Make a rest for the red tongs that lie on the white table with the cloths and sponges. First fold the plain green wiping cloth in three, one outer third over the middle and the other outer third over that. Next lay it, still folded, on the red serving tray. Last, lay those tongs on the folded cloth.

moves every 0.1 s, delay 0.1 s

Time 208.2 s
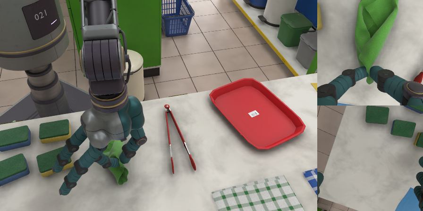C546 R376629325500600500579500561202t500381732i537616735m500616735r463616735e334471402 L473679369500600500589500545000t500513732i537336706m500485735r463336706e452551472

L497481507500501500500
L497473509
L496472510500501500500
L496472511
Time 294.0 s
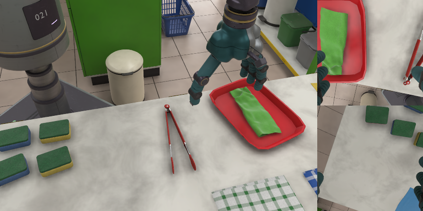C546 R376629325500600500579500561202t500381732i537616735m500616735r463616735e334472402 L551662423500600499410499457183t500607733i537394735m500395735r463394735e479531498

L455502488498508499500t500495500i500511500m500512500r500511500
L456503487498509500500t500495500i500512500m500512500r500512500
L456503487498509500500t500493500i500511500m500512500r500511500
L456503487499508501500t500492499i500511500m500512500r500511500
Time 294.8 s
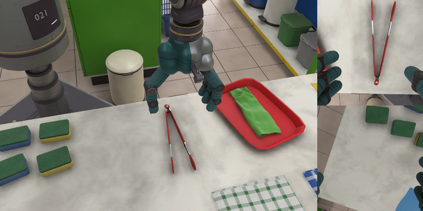C546 R376629325500600500579500561202t500381732i537616735m500616735r463616735e334472402 L517666411502600495402500478137t500590732i537423735m500425734r463423735e467512493

L490499499500502501500t500489500i500512500m500512500r500512500
Lt500489500i500512500m500512500r500512500
Lt500488500i500512500m500512500r500512500
Lt500489500i500512500m500505500r500512500
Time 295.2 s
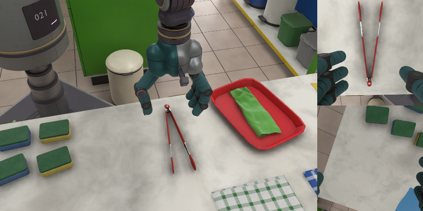C546 R376629325500600500579500561202t500381732i537616735m500616735r463616735e334472402 L512666410502600495402501482110t500578732i537438735m500440734r463438735e465511492

Lt500489500i500505500m500505500r500505500
Lt500488500i500504500m500504500r500504500
Lt500488500
L501498501t500488500
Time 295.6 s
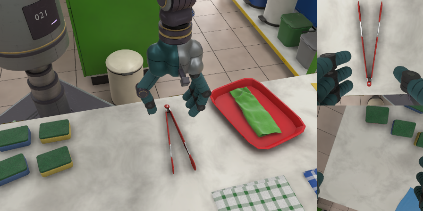C546 R376629325500600500579500561202t500381732i537616735m500616735r463616735e334472402 L512666409501600495402500482088t500565732i537448735m500448735r463448735e465511492

Lt500496499i500504499m500504499r500504499
Lt500499500i500501500m500501500r500501500
Lt500498500i500501500
Lt500490499i500503500m500503500r500503500
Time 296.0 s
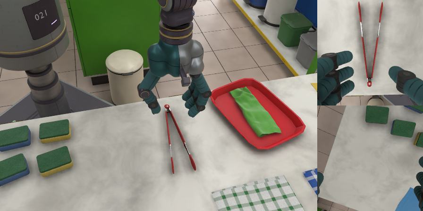C546 R376629325500600500579500561202t500381732i537616735m500616735r463616735e334472402 L512666409501600495402500482076t500556732i537451734m500451734r463451734e465512492

L500499502t500498500i500502500m500502500r500502500
L500509501t500495500i500505500m500505500r500505500
L500521500t500499500i500501500m500501500r500501500
L499534499t500493499i500503500m500503500r500503500
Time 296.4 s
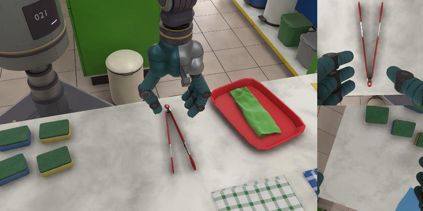C546 R376629325500600500579500561202t500381732i537616735m500616735r463616735e334472402 L512667409501600495402500482069t500551732i537453734m500453734r463453734e466512492

L499539498t500499500m500501500
L499537499t500498500
L500531500t500492499i500505499m500505499r500505499
R499497502 L500522501t500499500i500501500m500501500r500501500
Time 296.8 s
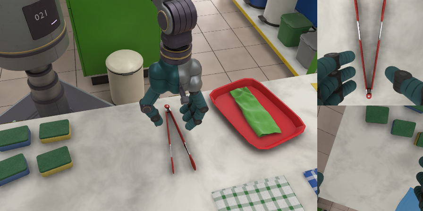C546 R376629325500600500579500561202t500381732i537616735m500616735r463616735e334472402 L512682408500600496402499482064t500548731i537456734m500455734r463456734e467524488

L499516501i500499500
L499507501t500503501
L499502501r500499500
hold
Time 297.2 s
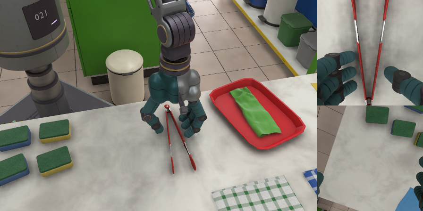C546 R376629325500600500579500561202t500381732i537616735m500616735r463616735e334471403 L512690408500600495402500482060t500546731i537457734m500457734r463457734e467530487

hold
hold
Lt500495500i500504500m500504500r500505500
Lt500490500i500510500m500510500r500510500
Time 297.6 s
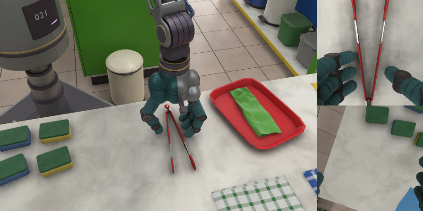C546 R376629325500600500579500561202t500381732i537616735m500616735r463616735e334472402 L512690408501600495402500482061t500547732i537456734m500457734r463457734e467530487

Lt500488500i500511500m500511500r500511500
Lt500488500i500511500m500511500r500512500
Lt500488500i500499500m500511500r500512500
Lt500493500i500496500m500511500r500512500
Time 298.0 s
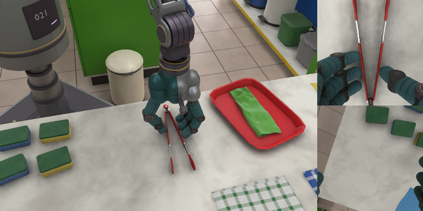C546 R376629325500600500579500561202t500381732i537616735m500616735r463616735e334472402 L512690408501600495402500482036t500534732i537467735m500470734r463470734e467530487

Lt500497499i500503500m500501500r500500499
Lt500489495i500509498m500505497r500502498
Lt500480492i500514497m500509496r500506497
Lt500477490i500513496m500512495r500510496
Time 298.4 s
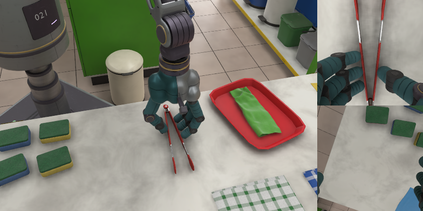C546 R376629325500600500579500561202t500381732i537616735m500616735r463616735e334472402 L512690408501600495402500482027t500528731i537470734m500473734r463475733e467530487

Lt500483493m500511496r500510496
Lt500488496i500508499m500511497r500512497
Lt500494499r500509498
Li500503500m500503500r500501501
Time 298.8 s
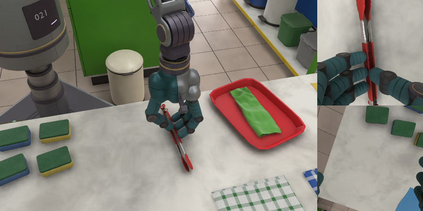C546 R376629325500600500579500561202t500381732i537616735m500616735r463616735e334472402 L512689408501600494402500482000t500512725i537481731m500483731r463486730e467529487

Lt500496499
Lr500500501
Lt500503501i500496500m500496501r500494501
Lt500520505i500485503m500485503r500485503
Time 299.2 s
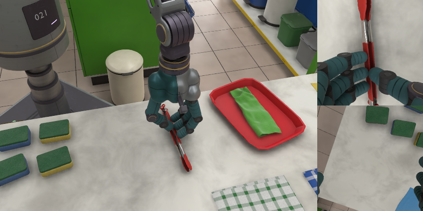C546 R376629325500600500579500561202t500381732i537616735m500616735r463616735e334472402 L512689408501600494402500482000t500512725i537482731m500484731r463486731e467529487

Lt500530506i500484502m500479503r500475503
Lt500527505i500483502r500477502
Lt500519503i500486501m500486501
Li500492501
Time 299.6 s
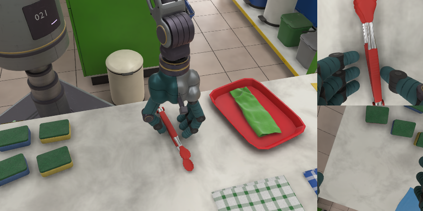C546 R376629325500600500579500561202t500381732i537616735m500616735r463616735e334472402 L512690408501600495402500482047t500539731i537463734m500464734r463461734e467530487

Lt500504500
Lt500501500
hold
hold
L502494498501500500500t500505500i500495500m500495500r500495500
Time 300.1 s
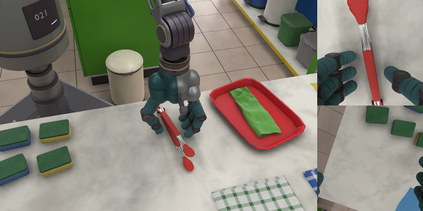C546 R376629325500600500579500561202t500381732i537616735m500616735r463616735e334472402 L512690408501600495402500482060t500545732i537457735m500457735r463457734e467530487

L505489494503500501500
L508487492504500501500
L510489494504500501500
L512494498
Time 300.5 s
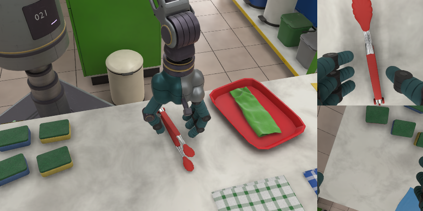C546 R376629325500600500579500561202t500381732i537616735m500616735r463616735e334471402 L514687406500600499402500482069t500550732i537453735m500452735r463453734e466533485

L515496501
L515498503500500499500
L515498503
L515496503
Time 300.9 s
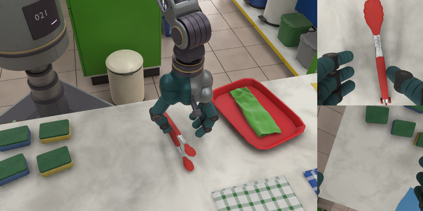C546 R376629325500600500579500561202t500381732i537616735m500616735r463616735e334471402 L520686406499600501402500482070t500550732i537452735m500452735r463452734e467538485

L514495503
L509491504
L503487504
L500483504
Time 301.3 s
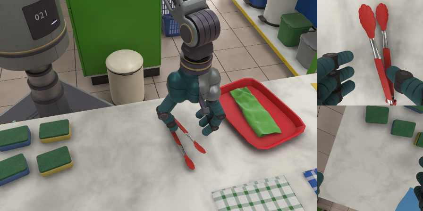C546 R376629325500600500579500561202t500381732i537616735m500616735r463616735e334472402 L525684406500600500402500482070t500550732i537452735m500452735r463452734e469541486

L498482504
L498482504
L497484504
L498489503
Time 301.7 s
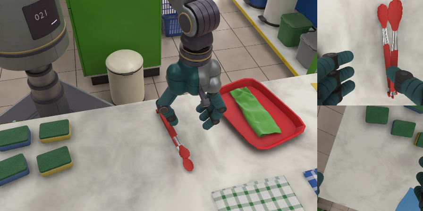C546 R376629325500600500579500561202t500381732i537616735m500616735r463616735e334472402 L525678407501600500402501482070t500550732i537452735m500452735r463452734e469534487

hold
L499498502
hold
hold
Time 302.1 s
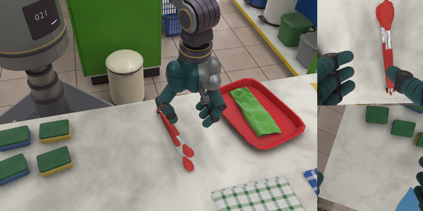C546 R376629325500600500579500561202t500381732i537616735m500616735r463616735e334472402 L524676408500600500402500482070t500550732i537452735m500452735r463452734e469532487

hold
hold
L494499496
L488499491
L484499486e494513491
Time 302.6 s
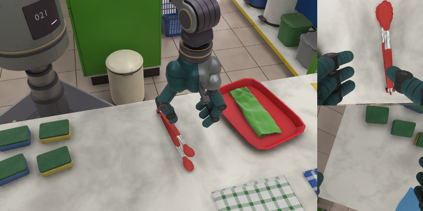C546 R376629325500600500579500561202t500381732i537616735m500616735r463616735e334472402 L524676407500600500402500482070t500550732i537452735m500452735r463452734e468532487

L486499487
L489505490
L492511493
L496516496
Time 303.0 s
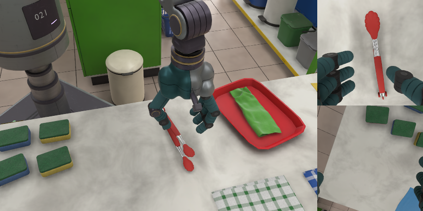C546 R376629325500600500579500561202t500381732i537616735m500616735r463616735e334471402 L518677401500600501402500481070t500550732i537452735m500452735r463452734e466534484

L500516499
L508511502
L514506504
L519500504
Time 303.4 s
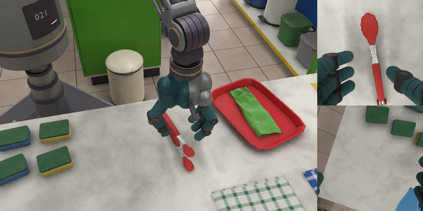C546 R376629325500600500579500561202t500381732i537616735m500616735r463616735e334471402 L518684400500600501402500482070t500550732i537452735m500452735r463452734e465542483

L519500505
L519498505
L520498506
L519497506
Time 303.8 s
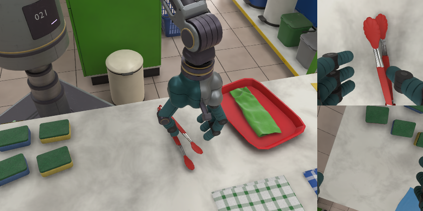C546 R376629325500600500579500561202t500381732i537616735m500616735r463616735e334471402 L526684401500600501402500482070t500550732i537452735m500452735r463452734e468549484

L517495505
L509489506
L500484507
L492480508
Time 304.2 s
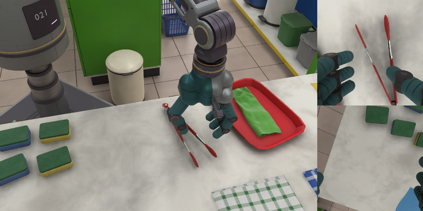C546 R376629325500600500579500561202t500381732i537616735m500616735r463616735e334471402 L533683403499600500402499482070t500550732i537452735m500452735r463452734e469554485

L486483509
L484486510
L484487509
L484488509
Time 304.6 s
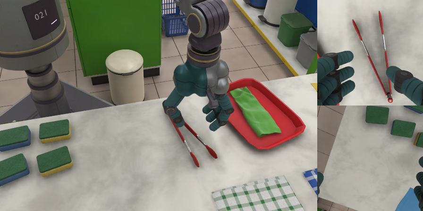C546 R376629325500600500579500561202t500381732i537616735m500616735r463616735e334471402 L529677406501600500402501481070t500550732i537452735m500452735r463452734e470538487

L485489509
L490492506
hold
hold
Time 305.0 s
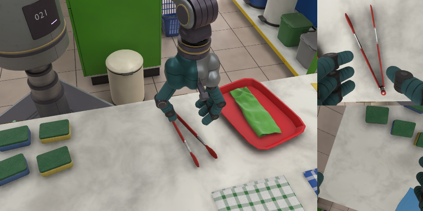C546 R376629325500600500579500561202t500381732i537616735m500616735r463616735e334471402 L523673408501600500402501482070t500550732i537452735m500452735r463452734e469528489

hold
hold
hold
L496503505499494500500t500497500i500503500m500503500r500503500
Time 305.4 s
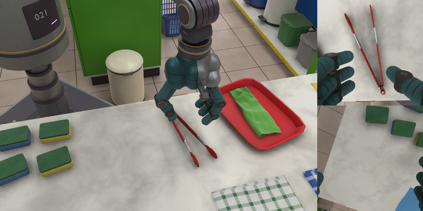C546 R376629325500600500579500561202t500381732i537616735m500616735r463616735e334471402 L523674408500600500402500482070t500550732i537452735m500452735r463452734e469529488

L494508507499489499500i500502500m500501500r500501500
L492513509499484498500t500489498i500506499m500506499r500505499
L491513508498483498500t500497500i500503500m500504500r500503500
L492517508498485498500t500493498i500505499m500505499r500504499
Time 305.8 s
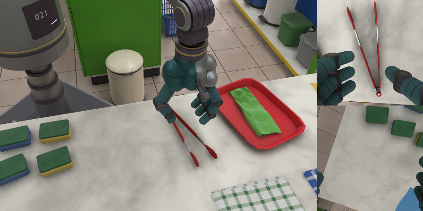C546 R376629325500600500579500561202t500381732i537616735m500616735r463616735e334471402 L522677410501600499405501469063t500546732i537455735m500455734r463454734e468527488

L494519507499490498500t500502500i500501500m500501500r500501500
L496521504500495499500t500502501r500500501
L498520503i500499501r500500501
L500517502
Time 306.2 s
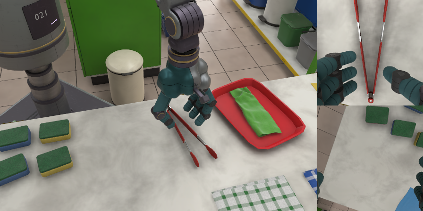C546 R376629325500600500579500561202t500381732i537616735m500616735r463616735e334471402 L519685412504600499411502454057t500544731i537458734m500458734r463457734e466528486

L500512502
hold
hold
L500497501
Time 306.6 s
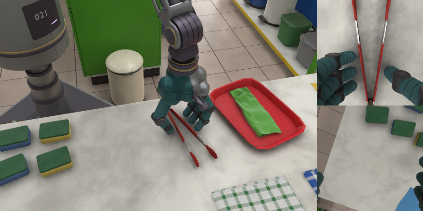C546 R376629325500600500579500561202t500381732i537616735m500616735r463616735e334471402 L519691412503600499411502454059t500545732i537457735m500458734r463457735e466533485

hold
hold
Lt500494500i500506500m500505501r500506500
Lt500489500i500512500m500510501r500511500
L499498501t500488500i500513500m500512500r500512500
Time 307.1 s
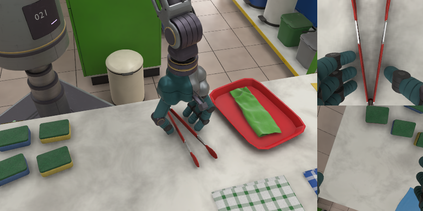C546 R376629325500600500579500561202t500381732i537616735m500616735r463616735e334471402 L519691412504600499411503454057t500544732i537459735m500459734r463459735e466533485

Lt500488500i500513500m500513500r500512500
Lt500488500i500500499m500513500r500512500
Lt500501500m500513500r500512500
Lt500497498i500505498m500501498r500499499
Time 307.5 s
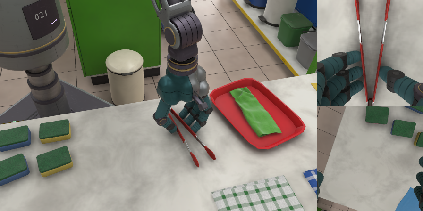C546 R376629325500600500579500561202t500381732i537616735m500616735r463616735e334471402 L519691412504600499411503454031t500532733i537470736m500473735r463474735e466532485

Lt500493497i500508499m500502497r500498499
Lt500486495i500510498m500502497r500500498
Lm500505498
Lt500490497i500506499m500506499r500504499
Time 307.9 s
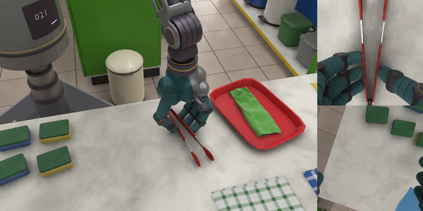C546 R376629325500600500579500561202t500381732i537616735m500616735r463616735e334471402 L519691412504600499411503454026t500529731i537473734m500475734r463476734e466533485

Li500505499m500506499r500505499
Li500505499m500506499
Lt500494499i500505499r500505499
hold
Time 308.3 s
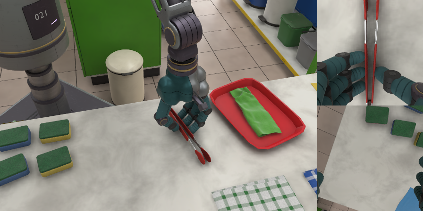C546 R376629325500600500579500561202t500381732i537616735m500616735r463616735e334471402 L519691412504600499411503454017t500524730i537478733m500479733r463479733e466533485

L500496502t500493498m500504499
L500488502t500493498i500504499m500505499r500504499
L500477501i500504499
L500464501i500504499r500504499
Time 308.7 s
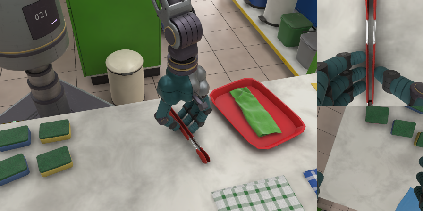C546 R376629325500600500579500561202t500381732i537616735m500616735r463616735e334471402 L519690412504600499411503454014t500522730i537480733m500480733r463481733e466532485

L502456503t500494498i500504499m500504499
L513455507m500505498
L526460511500501500500i500503500m500506498
L539474515500503501500t500494498r500502500
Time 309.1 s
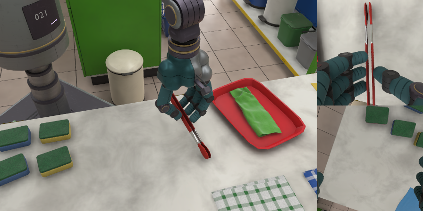C546 R376629325500600500579500561202t500381732i537616735m500616735r463616735e334471402 L521675413504600498411503454013t500521730i537483732m500480734r463483732e465520488

L547488518500504501500m500507498
L551499521501504501500i500501500r500502500
L551501520500504500500m500508498
L551500519500504500500i500501500r500503499
